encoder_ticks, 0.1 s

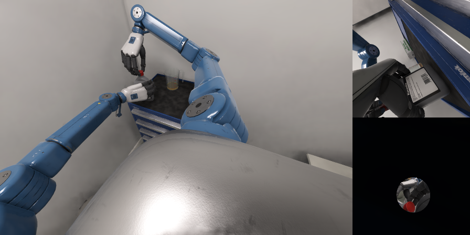R joints 49 75 -26 81 115 -108 -78, 581 -639 228, 0 0 -100, 2 100 0, 30, tips 21 42 176, 30 93 178, 5 93 178, -18 87 173, -39 90 155. L joints 72 -22 -95 53 -18 27 6, 582 -630 106, 38 -90 -21, 92 39 1, 110, tips 22 -2 177, 29 -133 178, 6 -133 178, -18 -133 173, -39 -131 154. Torso joints 455. Camera 89 -79 605, 26 -60 -76, -92 -40 0
2606,2906,1752,2967,3355,820,1161,30,21,42,176,30,93,178,5,93,178,-18,87,173,-39,90,155,2866,1799,962,2653,1838,2359,2115,110,22,-2,177,29,-133,178,6,-133,178,-18,-133,173,-39,-131,154,455

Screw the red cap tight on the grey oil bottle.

2564,2945,1763,2999,3370,897,1224,15,25,77,164,29,72,172,6,82,174,-18,87,173,-39,90,155,2866,1799,962,2654,1839,2357,2115,95,22,-42,175,29,-111,179,7,-121,177,-17,-128,173,-39,-131,154,455
